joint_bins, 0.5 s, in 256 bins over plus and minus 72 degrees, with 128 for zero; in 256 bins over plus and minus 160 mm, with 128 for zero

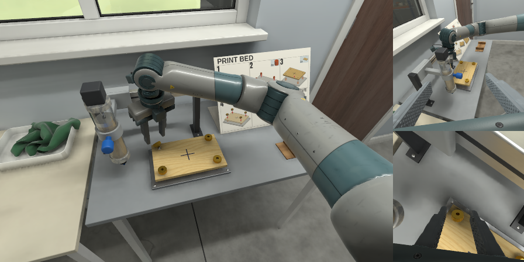R joints 77 16 -74 97 -109 97 50, 627 9 91, 15 8 -98, 44 -90 -1, 48. L joints 23 66 30 130 -55 83 -10, 402 311 391, 37 -82 -44, -91 -41 0, 110. Torso joints 604. Base. Head -14 44. Camera 134 -17 573, 70 -17 -70, -24 -97 0

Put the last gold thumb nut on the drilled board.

125 128 125 128 124 125 127 95 128 128 128 128 128 128 128 219 128 128 128 128 128 128
